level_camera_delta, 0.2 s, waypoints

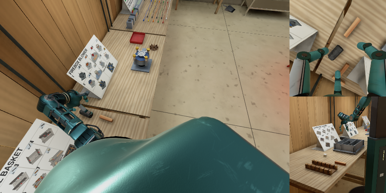R -382 697 349, 13 98 12, -21 15 -97, 96, tips 0 -37 152, 57 33 153, -57 33 152. Base. Camera 853, 0 86 52, 100 0 0

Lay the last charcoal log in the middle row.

R485500520502513506501t500500500i500500500m500500500 B500500500
